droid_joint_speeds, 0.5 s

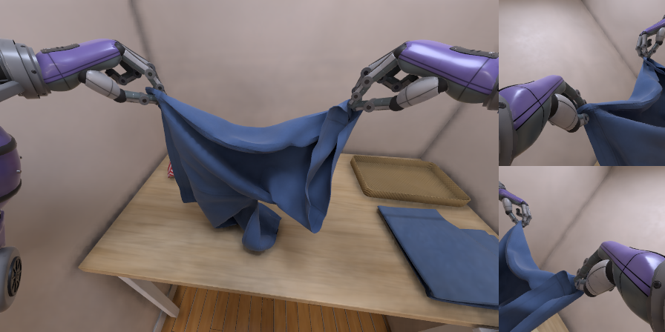R joints 67 55 -7 130 77 -59 12, 480 -145 1223, 49 45 -74, 55 50 67, 0, tips 18 45 122, 23 51 124, 6 53 125, -10 43 56. L joints 59 45 14 125 81 -74 -1, 480 216 1221, 51 -43 -74, -57 47 -67, 0, tips 18 -44 122, 24 -57 125, 6 -54 124, -10 -43 56. Torso joints 441. Base. Head 6 40. Camera 167 9 1334, 76 8 -64, 10 -99 0

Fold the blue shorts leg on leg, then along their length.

[-0.28, 0.17, 0.32, -0.13, 0.33, 0.03, -0.31, 1.00, 0.000, 0.000, 0.000, 0.000, 0.000, 0.000, 0.000, 0.000, 0.000, 0.000, 0.000, 0.000, 0.22, -0.14, -0.39, 0.11, -0.30, 0.02, 0.24, 1.00, 0.000, 0.000, 0.000, 0.000, 0.000, 0.000, 0.000, 0.000, 0.000, 0.000, 0.000, 0.000, -0.001, 0.000, 0.000, 0.000, 0.00, 0.00]
